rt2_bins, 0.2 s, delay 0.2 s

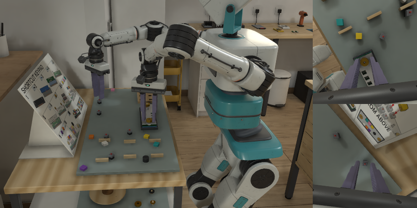R 609 -214 56, 0 0 -100, 65 -76 0, 31. L 388 43 60, 0 0 -100, 96 -28 0, 31. Base. Camera 460 1183 653, -8 -90 -42, -100 8 1

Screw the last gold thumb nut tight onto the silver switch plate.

0 128 128 128 128 128 128 193 128 128 128 128 128 128 221 128 128 128
